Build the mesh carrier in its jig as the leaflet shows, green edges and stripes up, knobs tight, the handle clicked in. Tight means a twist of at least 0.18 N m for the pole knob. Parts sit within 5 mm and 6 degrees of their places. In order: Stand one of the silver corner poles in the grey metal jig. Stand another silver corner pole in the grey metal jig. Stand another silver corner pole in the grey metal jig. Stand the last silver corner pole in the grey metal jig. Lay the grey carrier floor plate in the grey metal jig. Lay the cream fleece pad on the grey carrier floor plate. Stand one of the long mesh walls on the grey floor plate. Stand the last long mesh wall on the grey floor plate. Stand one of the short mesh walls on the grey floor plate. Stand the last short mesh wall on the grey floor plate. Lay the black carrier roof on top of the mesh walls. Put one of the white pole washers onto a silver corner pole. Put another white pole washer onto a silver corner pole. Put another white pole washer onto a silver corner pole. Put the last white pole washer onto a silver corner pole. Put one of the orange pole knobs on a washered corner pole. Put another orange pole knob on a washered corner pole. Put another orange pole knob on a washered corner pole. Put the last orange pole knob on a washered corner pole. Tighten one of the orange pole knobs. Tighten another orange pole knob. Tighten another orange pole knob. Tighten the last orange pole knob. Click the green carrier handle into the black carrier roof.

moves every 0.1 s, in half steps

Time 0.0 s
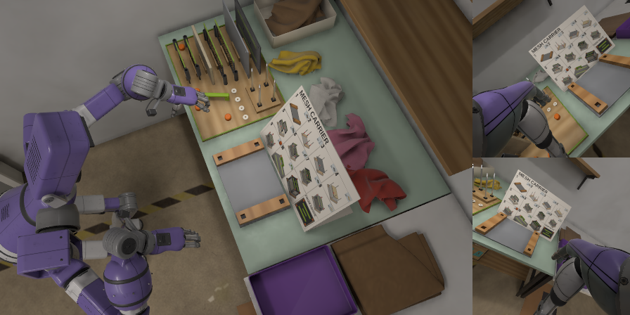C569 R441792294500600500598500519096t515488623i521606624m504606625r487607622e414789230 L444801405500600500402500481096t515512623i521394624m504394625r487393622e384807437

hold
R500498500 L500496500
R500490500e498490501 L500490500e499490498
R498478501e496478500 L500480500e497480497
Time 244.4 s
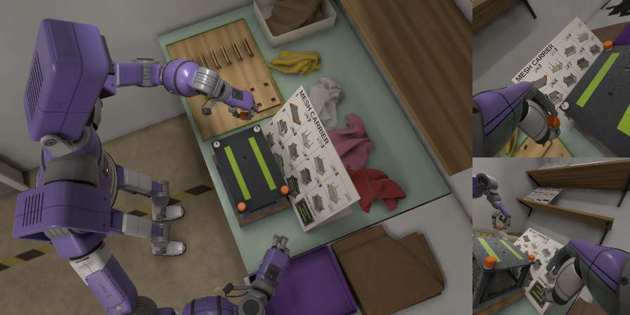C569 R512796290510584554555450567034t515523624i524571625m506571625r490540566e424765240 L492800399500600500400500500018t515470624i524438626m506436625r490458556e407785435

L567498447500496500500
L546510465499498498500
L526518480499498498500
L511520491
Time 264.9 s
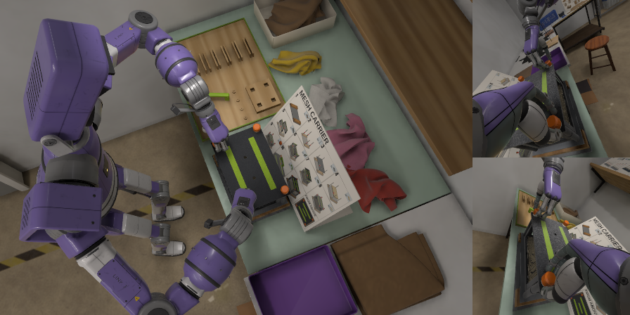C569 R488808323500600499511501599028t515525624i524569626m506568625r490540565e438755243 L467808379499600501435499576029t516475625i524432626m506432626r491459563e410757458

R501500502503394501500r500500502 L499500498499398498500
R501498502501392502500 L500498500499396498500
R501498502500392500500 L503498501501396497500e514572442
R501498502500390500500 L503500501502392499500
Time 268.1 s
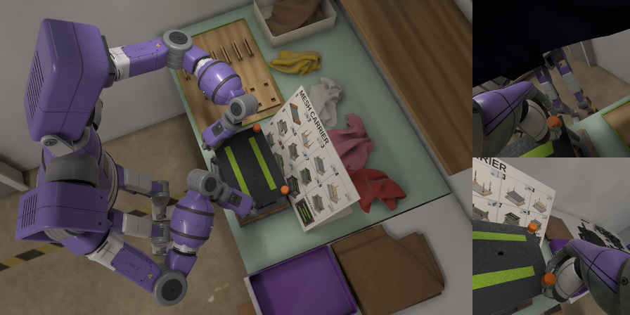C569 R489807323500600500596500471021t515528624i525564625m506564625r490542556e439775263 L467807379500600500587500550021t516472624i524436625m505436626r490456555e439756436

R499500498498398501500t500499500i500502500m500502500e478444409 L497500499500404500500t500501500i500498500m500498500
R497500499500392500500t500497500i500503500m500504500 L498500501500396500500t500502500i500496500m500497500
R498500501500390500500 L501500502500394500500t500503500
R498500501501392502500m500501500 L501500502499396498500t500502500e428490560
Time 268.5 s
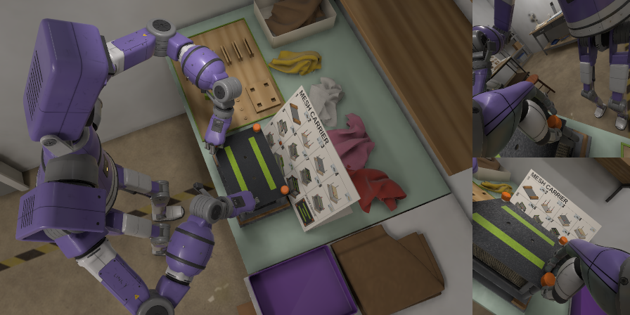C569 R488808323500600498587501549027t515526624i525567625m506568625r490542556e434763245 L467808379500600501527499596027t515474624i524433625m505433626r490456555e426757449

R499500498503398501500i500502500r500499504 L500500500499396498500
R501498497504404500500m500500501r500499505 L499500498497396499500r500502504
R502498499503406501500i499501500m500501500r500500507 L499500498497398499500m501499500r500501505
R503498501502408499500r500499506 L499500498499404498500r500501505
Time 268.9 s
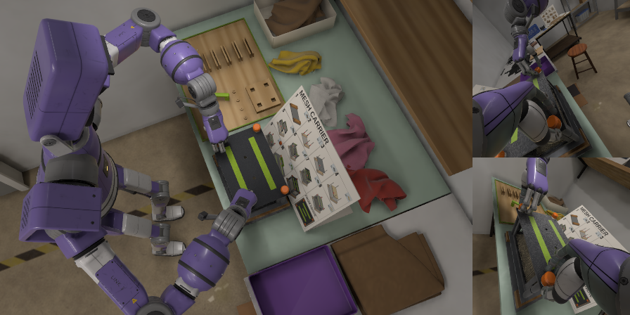C569 R488808323500600498542501591028t515525624i524568625m506568626r490541561e437754241 L467808379499600501462499592028t516475624i524432625m506432626r490458558e413755458

R503500501503404501500 L499500498499406498500r500501506
R502500499501398502500r500499503 L500498500499402498500
R501498502503392501500 L502498499499396498500t499500500i500499500r500501504
R501496502501392502500 L502498499501394497500r500501502
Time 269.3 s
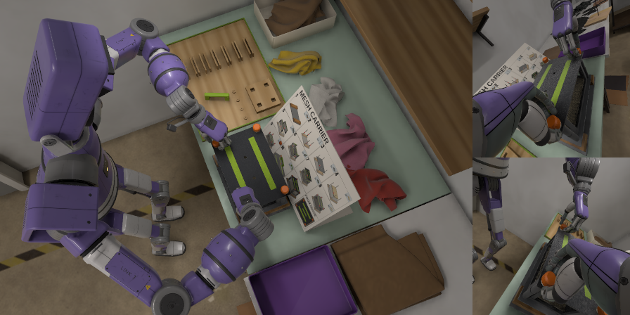C569 R489808323500600500459500591028t515525624i524568625m506569625r490540566e446754252 L466808379499600500406499533028t515475624i524432625m506431626r490459565e408763455

R500498500500392500500 L502498499501396497500
R500498500500390500500e560482588 L500498500501392497500e533580410
R501500502498414501500t500505500i500495500m500496500 L500500500502414499500t500495500i500505500m500506500r500500501
R501498502498454501500 L499500498502454499500
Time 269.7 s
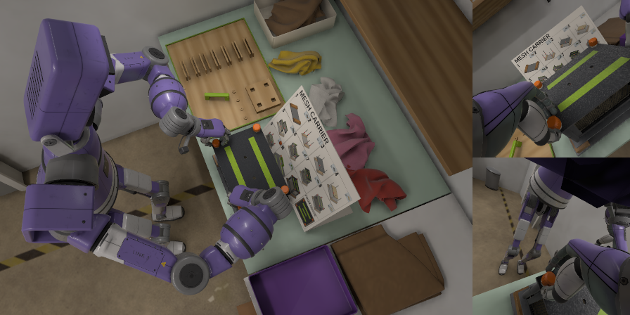C569 R489807323500600501410500544024t515527624i524566626m506567625r490540566e457752268 L467807379500600499406500467024t515473624i524434625m506434626r490460566e413779439

R498500501498482501500i500495500m500496500 L499500498502482499500t500495500m500506500
Rt500499500i500499500m500496500 Lt501500500i500505500m500501499
Rm500496500 Li500505500
Rm500498500 Li500505500
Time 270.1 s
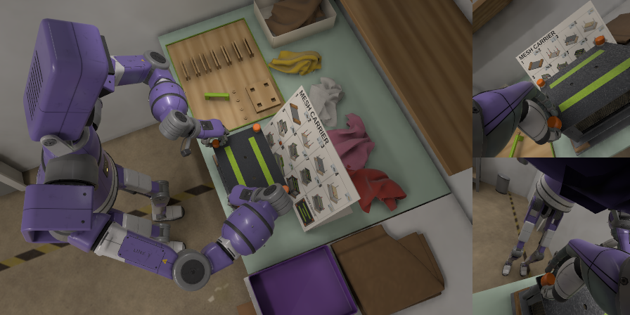C569 R489807323500600500409500540022t515527625i524564626m506563625r490540566e458751270 L467807379501600500407500463022t515473625i524438626m507436625r490460566e414780436

Rt500510498i499494499m500498499r500500499 Lt501490498i499502499m500505499r500500499
R500500500500502500500t501516496i499492498m500496498r500500497 L498502501501504502500t501483496i499504498m499508498r500500497
R500500500500536500500t501513497i499494498m500497498 L500502500501536502500t501486497i499502499m500506499
R502500499499580498500t501514497i499493498m500495498r500500497 L500500500500578500500t501487496i499505498m500506497r500500497
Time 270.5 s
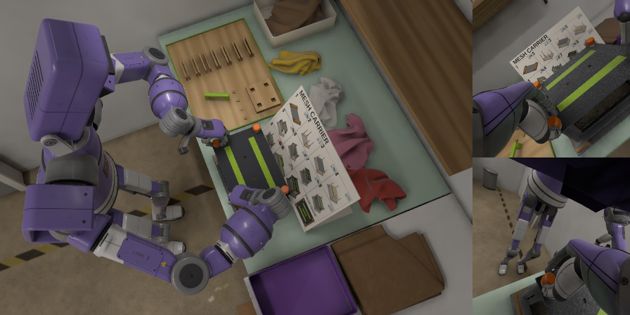C569 R489807323500600500418500557019t515529624i524563626m506564625r490540563e457752268 L467807379500600501402500482019t516471625i524437625m506437625r490460564e414779439

R500500500500606500500t502516495i499491497m500493497r500500497 L498500501500602500500t500485496i499507498m500508497r500500497e469420594
R500500500500608500500t503518495i499490497m500492497 L498502501498604501500t500483494i499508497m499509496
R501500497502610499500t503520493i498489496m499491496r500500497e439498415 L500500500498606501500t500481494i498509497m499510496r500500497
R500500500502610499500t504521493i498488496m499490496r500501497 L500500500498604501500t501479493i498510497r500499497
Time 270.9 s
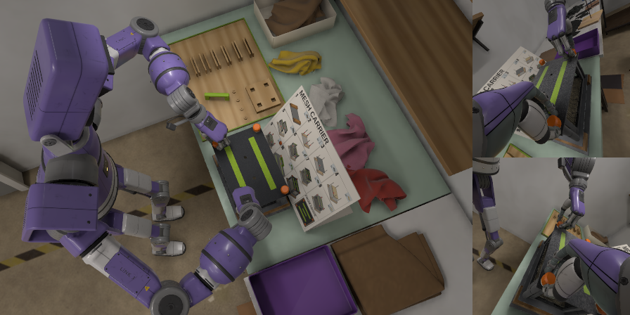C569 R489808323500600499485501599018t514530624i524563625m506563625r490540560e446754251 L466808379500600502418499557018t516470624i524438625m506438625r490459560e409762456

R500500500502606499500 L501500502498600501500t501478493m500511496
R500498500502594499500r500501498 L501500502496592502500r500499497
R497498499502588499500r500501498 L503500501498592501500
R498500501502586499500 L503500501498596501500
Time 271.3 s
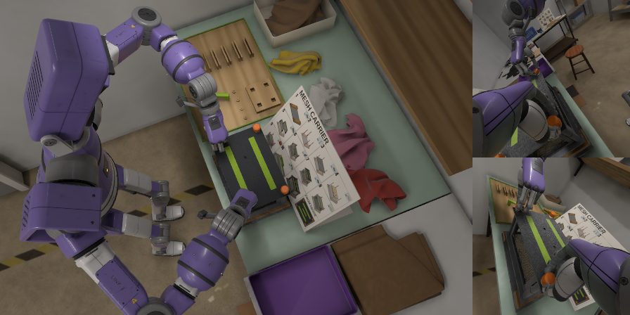C569 R488807323500600499553501585018t515530624i525562625m506563625r490542557e437753241 L467808379500600501474499597017t516470624i524438625m506438625r490458557e414754458

R499500503502590499500 L501500502498598501500t500478492r500499499
R500500500502596499500r500501499 L500500500499600503500
R500500500499604498500 L500500500501604502500
R503500501499608498500 L500500500500606500500
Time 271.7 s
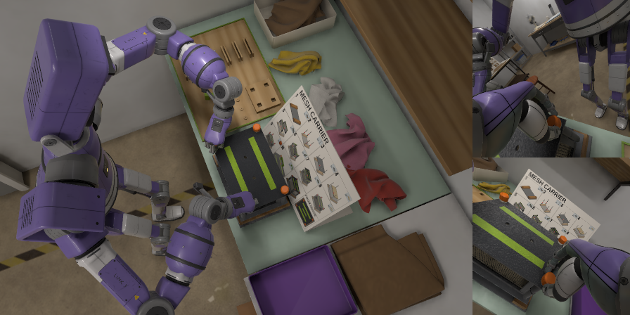C569 R488807323500600500596500528018t515530624i525562625m506563625r490543556e435761245 L467808379500600500548500588017t515470624i524438625m506437625r490457556e426755450

R503500501499610498500e528560579 L502500499501608502500
R500500500498610501500 L501500497503606501500
R500500500498586501500t502511497i498494498m500495498 L501500497503584501500t500489497i499505498m500506498
R498500501497548499500t500499500i500499500m500499500 L500500500503548501500t500501500i500501500m500501500
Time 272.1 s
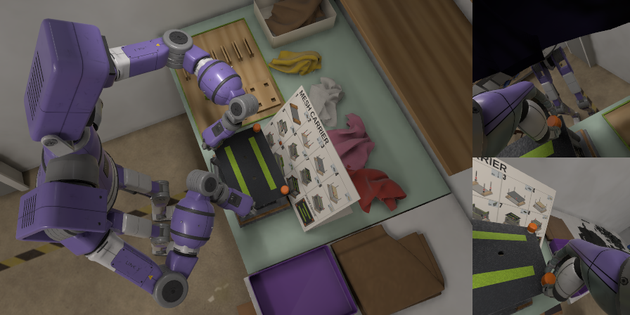C569 R489807323500600501592500460018t514530624i524563625m506563625r490543556e440773261 L467807379499600500592501539018t515470624i524438625m506437625r490457556e440755436

R498500501497494499500i500501500m500501500 L500502500502494499500i500499500m500499500e500494504
R500500500498436501500t500499500i500502500m500502500 L500502500502438499500t500501500i500498500m500498500e469498539
R500500500498402501500t500499500i500503500m500503500 L498502501502406499500t500501500i500497500m500497500
R497500499498392501500t500498500i500503500m500503500e475436413 L498502501500396500500t500502500i500497500m500497500
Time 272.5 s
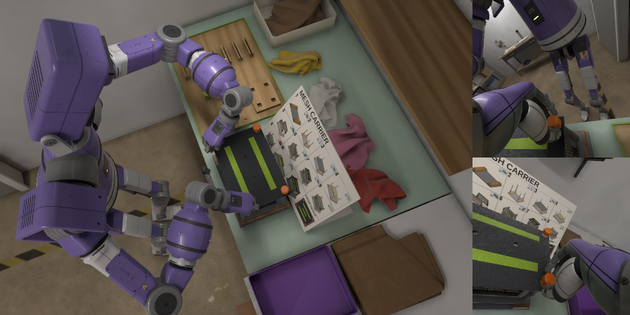C569 R489807323500600499600500508023t515527624i525565625m506566625r490543556e437768253 L467808379500600501564499577023t515473624i524435625m506434626r490457556e434755443

R497502499501390502500 L500500500499394498500t500503500i500496500m500497500
R499500498501390502500 L501500502499394498500
R499500498501398502500i500501500r500499504 L500500500497396499500t500501500r500502505
R500498500503406501500i499501500r500498506 L500498500497398499500r500502506
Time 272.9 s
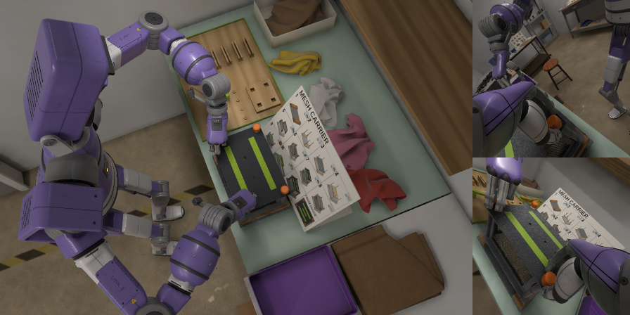C569 R488808323500600498565502576026t515526624i525567625m506567625r490542558e435755241 L467808379500600501491499600029t515475624i524432625m506432626r490459559e419755455

R502498499503410501500m501501500r500498508 L498498501497402499500r500502507
R504498498503412501500 L497500499499406498500r500501505
R503498501503408501500r500500504 L499500498499410498500r500500504
R503500501501402502500r500500502 L499500498499406498500
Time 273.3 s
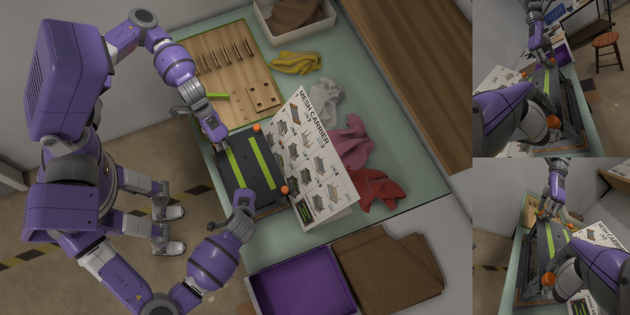C569 R488808323501600499503501600027t515526624i524568626m507568625r490541565e440751244 L466808379499600501429499571029t515475624i524432625m506432626r490460565e410756459

R501500502501396502500 L502500499499400498500
R501498502501392502500 L502498499501394497500e509564455
R501498502501392502500 L503498501501396497500
R501498502500390500500 L502498499501394497500
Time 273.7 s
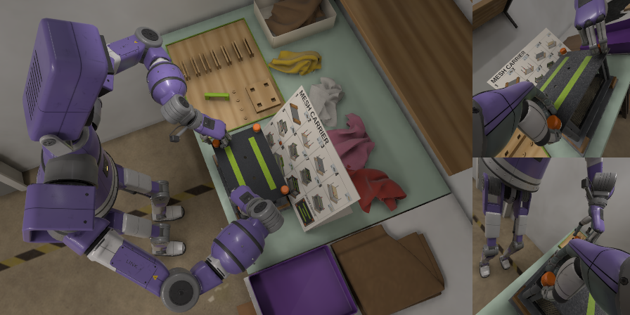C569 R489808323501600501431500572027t515526624i524568626m507568625r490540565e452752259 L467808379500600499400500502029t515475624i524432625m506432626r490459566e410768450

R501500502498400501500t500504500i500496500m500497500e550486581 L500500500502402499500t500496500i500504500m500505500
R500498500498438501500t500505500i500494500m500496500 L500498500502438499500t500495500i500505500m500506500
R500498500498476501500m500496500 L499500498503476501500t500495500i500505500m500506500
Rt500502500i500499500m500496500 L499500498503494501500t500499500i500505500m500501499
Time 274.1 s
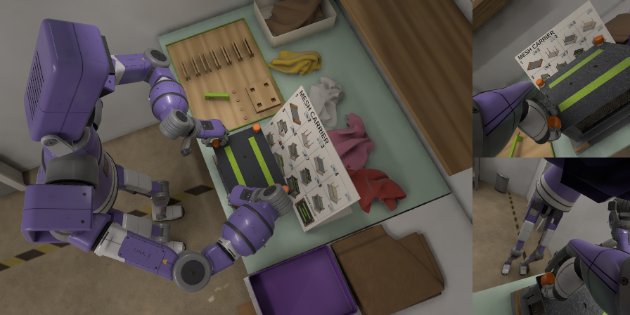C569 R489807323500600501409500541021t515528625i524564626m507565625r490540565e459750270 L467808379500600500407500464022t515472625i524436625m506436626r490459566e415779438

R500500500498498501500t500500499m500495500 Li500505500
Rt501502499i500497499m499500500 L500500500t500498499i500501500m500503499
Rt501511497i499493498m499497498r500500499 Lt501488497i499503498m500507498r500500499
R500500500500514500500t501516496i499491498m500496498r500500497 L500500500500514500500t502485496i499504498m500507498r500500497
